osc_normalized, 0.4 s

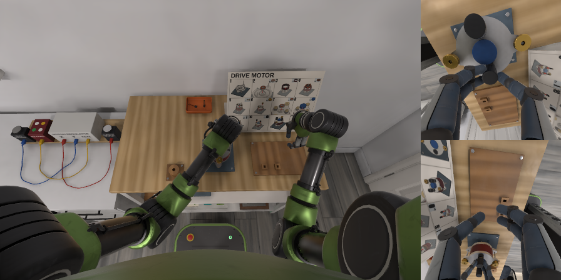R 477 -324 1041, 0 0 -100, -98 -22 0, 20, tips 0 -19 145, 12 18 147, -12 18 146. L 489 -75 994, 1 0 -100, 95 -32 1, 18, tips 0 18 145, 12 -16 146, -12 -17 147. Base. Head 0 62. Camera 98 -2 1755, 47 0 -88, 0 -100 0

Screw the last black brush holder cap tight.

[0.000, 0.000, 0.000, 0.000, 0.000, 0.000, 0.68, 0.000, 0.000, 0.000, 0.000, 0.000, 0.000, 0.000, 0.000, 0.000, 0.000, 0.000, 0.000, 0.000, 0.000, 0.000, 0.53, 0.000, 0.112, 0.027, 0.000, -0.092, 0.019, 0.000, -0.104, 0.020, 0.000, 0.000, 0.000, 0.000, 0.000]
